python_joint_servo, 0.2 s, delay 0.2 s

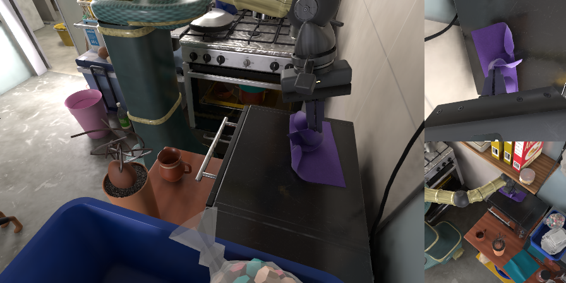R joints 68 83 76 58 101 -66 -108, 599 -460 1089, 27 -8 -96, -96 -13 -26, 2. Torso joints 890. Camera 526 -869 1409, -25 67 -70, 95 32 -3
arm.servo_j([1.179, 1.454, 1.335, 1.004, 1.770, -1.150, -1.886])
arm.gripper.move(0.002)
torso.move(0.890)

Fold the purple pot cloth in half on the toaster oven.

arm.servo_j([1.179, 1.453, 1.335, 1.005, 1.771, -1.150, -1.886])
arm.gripper.move(0.000)
